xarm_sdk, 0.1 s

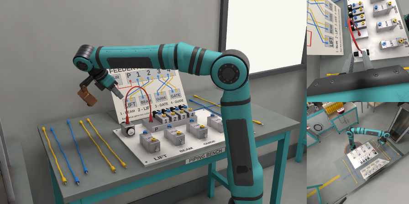R 483 395 211, 19 -56 -81, -97 -25 -6, 26. Camera -724 596 623, 90 -27 -35, -29 -96 -3
arm.set_servo_cartesian([483.4, 394.6, 210.8, -175.9, -35.8, -78.0])
arm.set_gripper_position(198)

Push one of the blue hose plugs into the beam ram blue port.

arm.set_servo_cartesian([501.2, 424.7, 254.9, -157.9, -26.9, -93.3])
